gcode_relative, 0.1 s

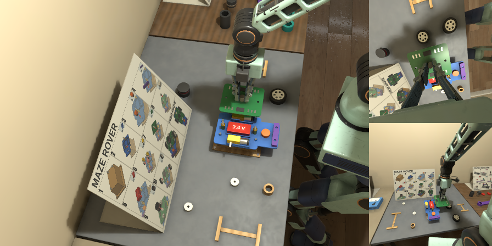R 361 80 140, 1 0 -100, -98 -21 0, 15. Base. Camera 148 757 1140, 28 -44 -85, -90 -42 -8

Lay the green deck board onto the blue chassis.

G91 G1 X-1.9 Y1.7 Z0.0 A0.0 B0.0 C0.0 S7.9
